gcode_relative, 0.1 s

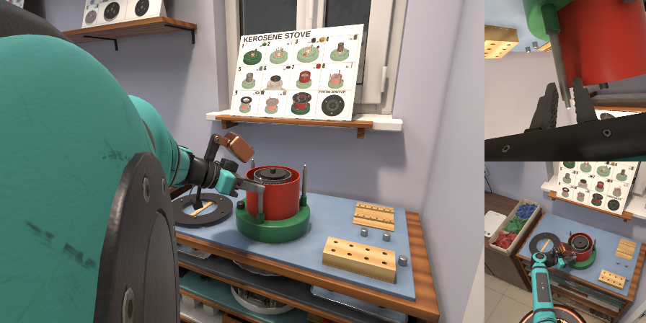R 433 116 173, 81 -43 -41, 47 88 0, 21. Camera -87 -268 449, 73 61 -31, 63 -78 -3

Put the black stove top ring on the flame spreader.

G91 G1 X-5.3 Y2.9 Z2.9 A0.0 B0.0 C0.0 S25.5
